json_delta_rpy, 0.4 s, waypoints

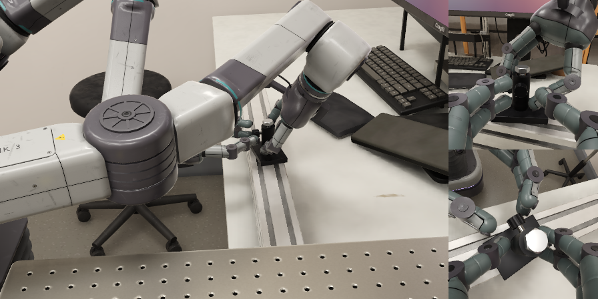R 687 162 94, -42 40 -82, 32 91 28, 27, tips 0 -23 145, 12 22 146, -12 22 146. L 645 155 109, 98 20 0, 20 -98 -1, 24, tips 0 21 146, 12 -20 147, -12 -20 147. Camera 588 -795 615, 1 87 -49, 100 -4 -4

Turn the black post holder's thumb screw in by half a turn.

{"right": {"position": {"x": 0.2, "y": -0.2, "z": 0.1}, "rotation": {"roll": 0.1, "pitch": 0.3, "yaw": -0.7}, "grip": 0.14, "thumb": {"thumb_x": 0.0, "thumb_y": 3.4, "thumb_z": 0.1}, "index": {"index_x": 0.0, "index_y": -3.0, "index_z": 0.2}, "middle": {"middle_x": 0.0, "middle_y": -6.1, "middle_z": 0.0}}, "left": {"position": {"x": 6.5, "y": 1.5, "z": -0.5}, "rotation": {"roll": -0.6, "pitch": 0.2, "yaw": 0.4}, "thumb": {"thumb_x": 0.0, "thumb_y": 0.0, "thumb_z": -0.9}, "index": {"index_x": 0.0, "index_y": -0.7, "index_z": 0.2}, "middle": {"middle_x": 0.0, "middle_y": -0.1, "middle_z": 0.1}}}
